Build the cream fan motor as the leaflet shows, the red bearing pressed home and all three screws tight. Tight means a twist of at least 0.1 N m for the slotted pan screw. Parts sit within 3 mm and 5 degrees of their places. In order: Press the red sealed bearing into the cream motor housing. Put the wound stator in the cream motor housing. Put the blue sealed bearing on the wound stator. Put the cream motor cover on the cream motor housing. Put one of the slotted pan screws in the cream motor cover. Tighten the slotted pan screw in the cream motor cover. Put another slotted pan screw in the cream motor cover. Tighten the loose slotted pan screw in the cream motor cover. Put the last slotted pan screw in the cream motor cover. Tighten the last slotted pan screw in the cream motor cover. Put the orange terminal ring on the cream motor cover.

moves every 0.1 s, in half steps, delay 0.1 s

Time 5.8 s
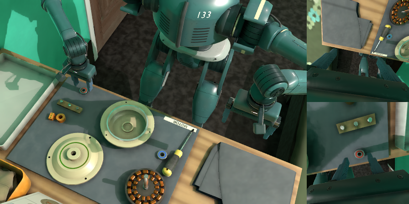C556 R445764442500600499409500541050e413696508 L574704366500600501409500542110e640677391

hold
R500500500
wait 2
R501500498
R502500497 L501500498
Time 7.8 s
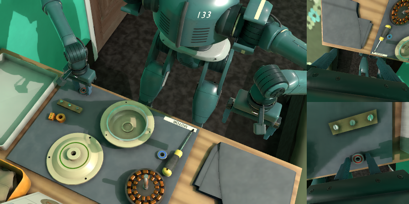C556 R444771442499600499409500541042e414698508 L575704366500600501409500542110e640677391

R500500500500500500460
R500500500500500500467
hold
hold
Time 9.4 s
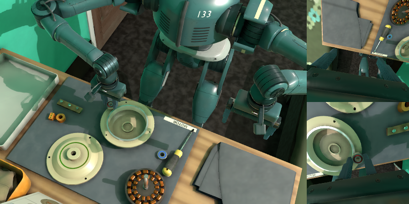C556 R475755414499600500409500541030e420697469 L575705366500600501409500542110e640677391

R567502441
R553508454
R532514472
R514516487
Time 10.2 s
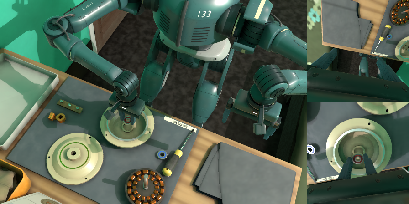C556 R489758402500600499409500541030e432700450 L574704366500600501409500542110e640677391

R499514502
R496528503
R497540501
R498542499
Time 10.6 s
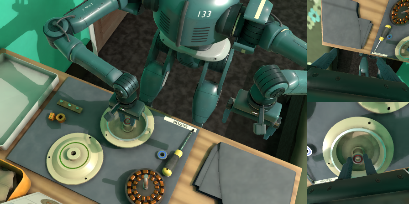C556 R489764402500600499409500541030e432702451 L574704366500600501409500542110e640677391

R500534500
R500524500
R500518500
R500516500
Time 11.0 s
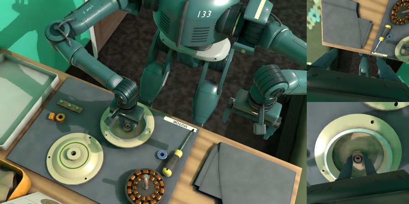C556 R489769402500600499409500541030e433705451 L575704366500600501409500542110e640677391

hold
R500510500
hold
hold
R500506500500500500515 L498488499e499488502
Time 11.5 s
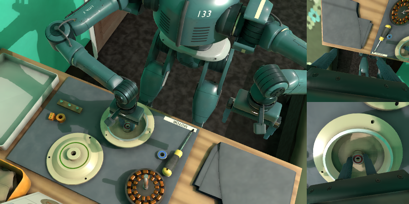C556 R489770402500600499409500541030e433705451 L575704366500600500409500542110e640677391

R500502500500500500514 L497476498500500500460e496478503
R500498500 L481474494500502500460e483466497
R500496500 L462482486500504500460e467464489
R500484500 L439498477500504500460e451474477
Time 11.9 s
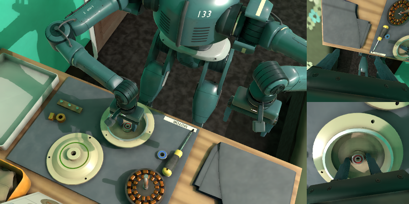C556 R489770402500600499409500541044e433705451 L570700365500600500410500543088e636670390

R500470500 L422514472500506500460
R500452500 L415528468500508500461
R496440503 L413534467500510500500
R478436511 L412538469500510500500
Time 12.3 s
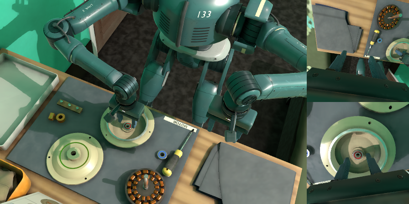C556 R489762402500600499409500541044e432702451 L555704359500600501412500547056e625669385

R459442520 L414540470499510502500
R437448531 L415542471499512502500
R422450537 L416544469497512501500
R415454542 L416546469497510501500
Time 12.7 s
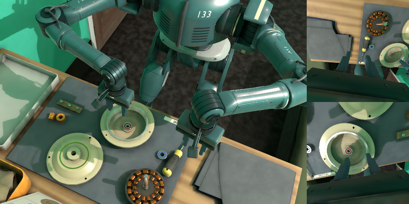C556 R478749407499600499409500541044e426696458 L536713353500600501416500554040e607670379

R414458543 L416548469499510502500
R414462543 L418550470500510500500
R409464543503500499500 L421552469500510500500
R409468543e479484582 L430552474499508502500
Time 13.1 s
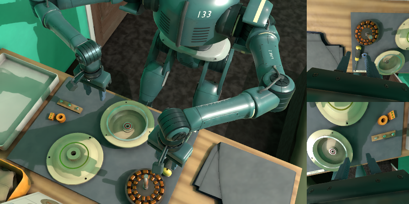C556 R459740417500600499409500541044e417692476 L518723346501600502420500560040e588675377

R411470544500500500500 L444548478497506501500
R411470544 L463538484497504501500
R408474545 L477528492
R409476543 L491514495
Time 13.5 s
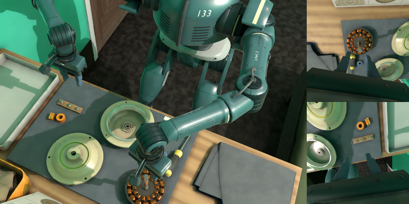C556 R439733427500600499409500541044e413689494 L507733343500600501423500564040e573680379

R409478543500500500500
R415484542
R424490538 L500500500
R443500528
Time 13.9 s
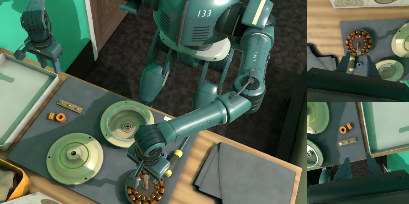C556 R420729436500600499409501541044e413689508 L507734342500600501423500564040e572681379

R466508515
R485508506
R496504503
hold
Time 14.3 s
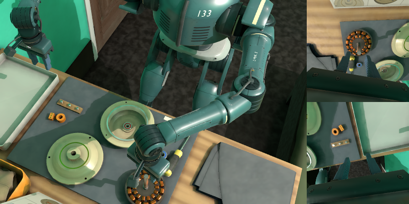C556 R414730439500600499409500541044e414689513 L507734342500600501423500564040e572681379

hold
L498510503
L495524504
L496540503
L499550502500500500485
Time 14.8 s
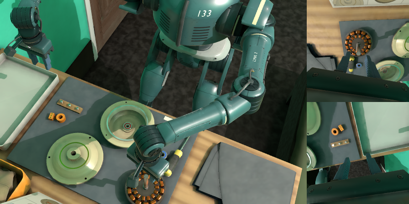C556 R414730439500600499409500541044e414689513 L506736343500600501423500564040e572682379

L500556500
L500550500
L500538500
L500524500
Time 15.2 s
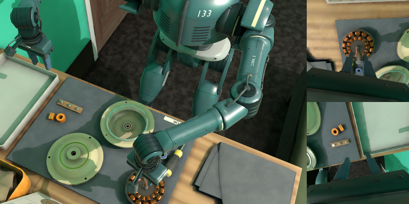C556 R414730439500600499409500541044e414689513 L506747343500600501423500564025e572688379

L500514500
hold
hold
L500498500500500500475
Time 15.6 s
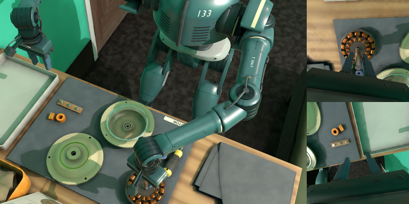C556 R414730439500600499409500541044e414689513 L506751343500600501423500564025e572689379

hold
L500500500
hold
hold
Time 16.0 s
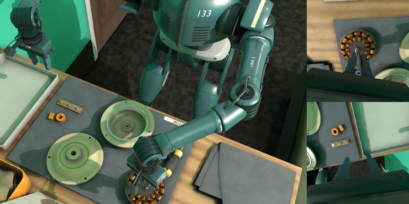C556 R414730439500600499409500541044e414689513 L506751343500600501423500564014e572689379

hold
L501490498
L500478500
L500460500
L497444501
L498432503
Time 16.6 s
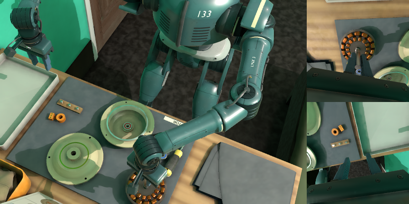C556 R414730439500600500409500541044e414689513 L506747343501600501423500564014e572688379

L497434510
L492444527
L485458551
L476468576e512478502
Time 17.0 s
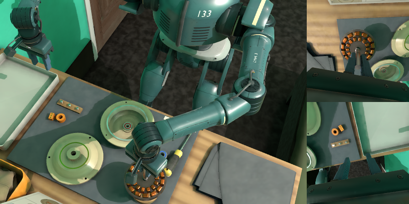C556 R414730439500600499409500541044e414689513 L505736347500600501423500564014e572682379

L473474593e503480502
L471482601e500482504
L470486602e490482506
L469494604e482486508
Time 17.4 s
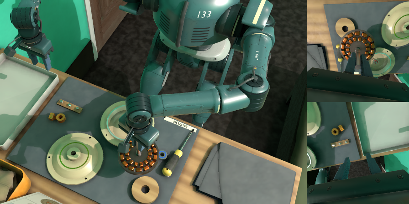C556 R414730439500600499409500541044e414690513 L499732367500600501423500564014e573678379

L469498604e476490510
L471500601e471496511
Re500494500 L472502594e468500512
L477504579e470496513
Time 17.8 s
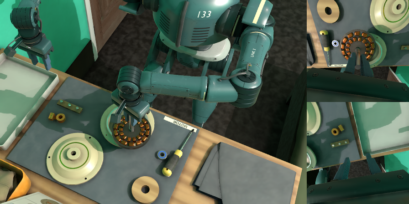C556 R414731439500600500409500541044e414689513 L492734392500600501423500563014e567677382

L482506561e475496511
L488506542e482502508
L493504524e488502505
L497500510e494498503
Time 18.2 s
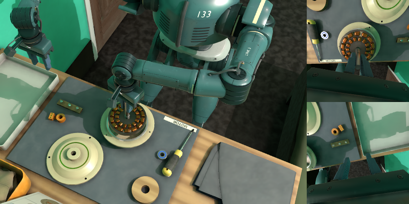C556 R414731439500600499409500541044e414689513 L489736401500600501423500564014e563677384

Le500500500
L500492500
hold
L501494503
L503500504
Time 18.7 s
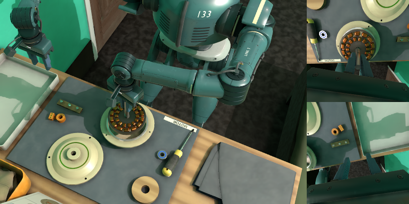C556 R414730439500600499409500541044e414689513 L489737402500600501423500564014e562678384

L502508505
L501514503
L501518503
L501522503
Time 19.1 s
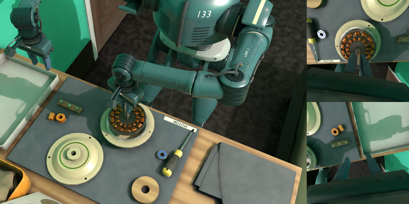C556 R414731439500600499409500541044e414689513 L489740402500600501423500564014e562680384

L502526501
L500522500
L500514500
L499508502
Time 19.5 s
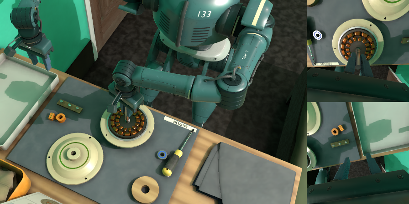C556 R414731439500600499409500541044e414689513 L489747403500600501423500564014e561683383

L502508501
L502508501
L500506500e500502500
L500504500e497500501
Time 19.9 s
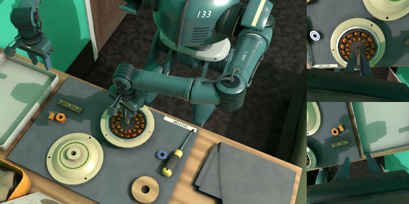C556 R414730439500600499409500541044e414689513 L489750403500600501423500564014e561684383

Le500500500
hold
hold
L500510500500500500526
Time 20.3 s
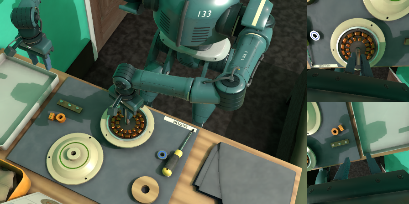C556 R414731439500600499409500541044e414689513 L489750403500600501423500564014e561684383

L500506500
L502494501
R500498500 L502470501
R500486500 L502446501
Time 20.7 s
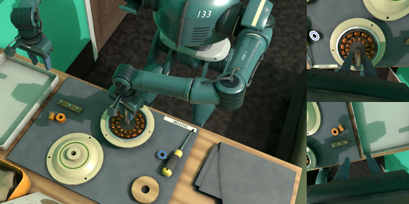C556 R414731439500600499409500541044e414689513 L489749403500600501423500564033e561684383

R505474496500502500509 L502432501
R525470484500506500500 L509436496
R548472472500510500500 L524450490
R572480458500514500500 L551462478
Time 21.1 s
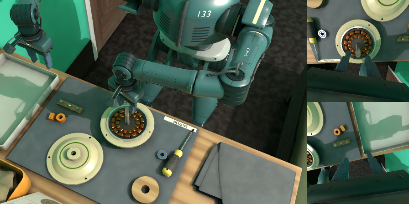C556 R416726438500600499410500543053e414688511 L490736402500600501423500564040e563678383

R586488449502520501500 L576468467e579476478
R593494444502524501500 L591476460
R593500444500526500500e506488421 L597482458
R590506445500530500500e510488421 L598486461
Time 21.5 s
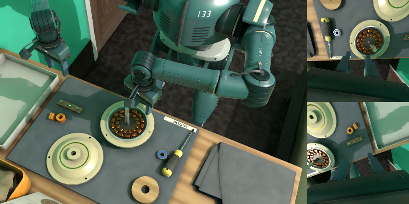C556 R433723427499600500417499556053e413687497 L505729396500600501423500564040e578673379

R591508443500532500500e517490413 L599488459
R591510443498532499500e522490416 L599492459
R590512445500534500500 L599494459
R589514447500536500500 L597494458
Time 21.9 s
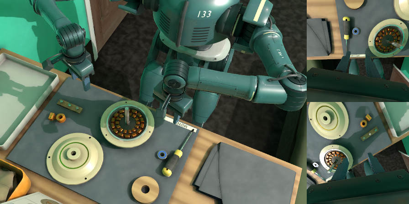C556 R456725413499600500434500575053e418684473 L529727385500600501423499564040e607674378

R590518445500536500500 L598496456
R590522445498536499500 L600498457e596510529
R590522445498536499500 L601500458e591510535
R590524445500536500500 L601502458e586516539
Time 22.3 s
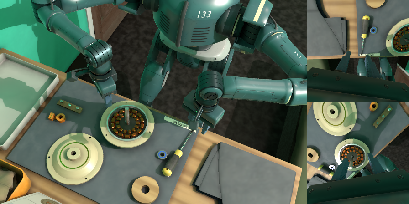C556 R473729403499600500454500589053e425684459 L548726377500600501423499564040e623677382

R590528445500536500500 L599504459e578520541
R587532448498534499500 L597504458e568516543
R587536448498534499500 L598506456
R584540448498532499500 L590510461
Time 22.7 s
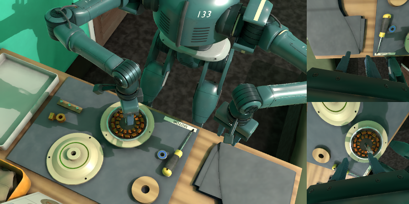C556 R493735391499600500479499598053e440685442 L570726368500600501423500564040e641680391

R583546450498528499500 L580514467
R578556452500526500500 L558516475
R571562455499524502500 L534516485
R557570463497522501500 L514510492500500500500
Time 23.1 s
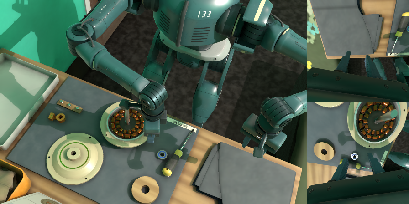C556 R511745380499600501501499600053e457690431 L587729360500600501423499564040e650684399

R542572473498518499500 L503504499
R520560484498512499500
R508542493498506499500
R501520498
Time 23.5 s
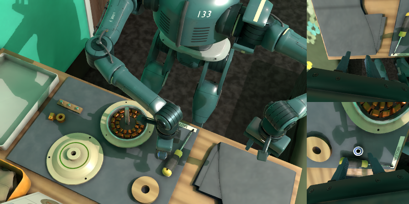C556 R521759374499600501515499599053e469697426 L589731360500600501423499564040e651685400

hold
hold
hold
R496510503500500500492
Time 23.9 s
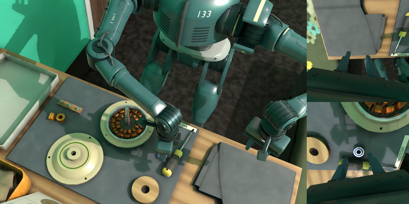C556 R521762374499600500516500599053e469698426 L588731360500600501423499564040e651685400

R494522506
R494536506
R498542503
R500536500
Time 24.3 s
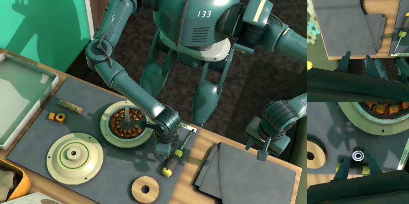C556 R520767375499600500516500599045e468701427 L588731360500600501423500564040e651685400

R500524500
R500512500
hold
hold
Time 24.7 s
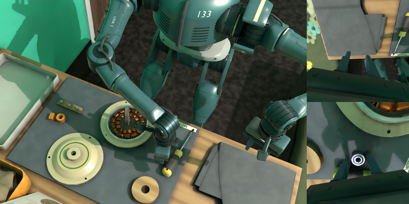C556 R520772375499600500516500599045e469704427 L588731360500600501423500564040e651685400

R500500500500500500460
R500500500500500500460
R500500500500500500460
R500500500500500500463
hold
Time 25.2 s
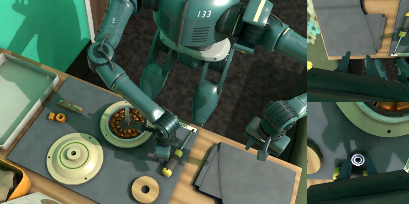C556 R520772375499600500516500599033e469704427 L588731360500600501423500564040e651685400

hold
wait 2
R500484500
R500466500
R499444502500498500500
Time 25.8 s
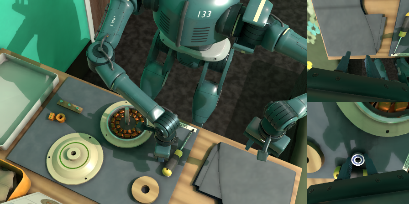C556 R520770375499600500516500599033e469703427 L588731360500600501423499564040e651685400

R494426506500492500500
R477418517500478500500
R460416530500462500500
R445420540502448501500
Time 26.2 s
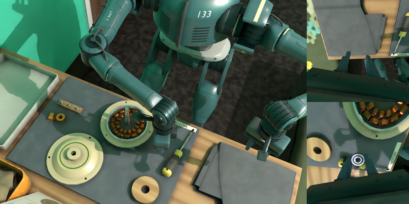C556 R517754377499600499504501600033e464695428 L589731360500600501423499564040e651685400

R437426547502440501500
R432430551503436499500
R431438553503438499500
R432446551502446501500
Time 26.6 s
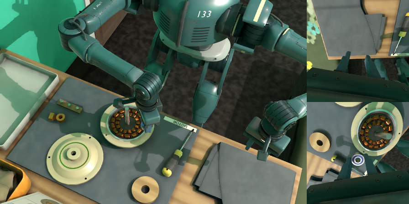C556 R501736389500600499455501589033e445685438 L588731360500600501423499564040e651685400

R436456549502458501500
R450472536502472501500
R468490524501484498500
R485498510 L501500498
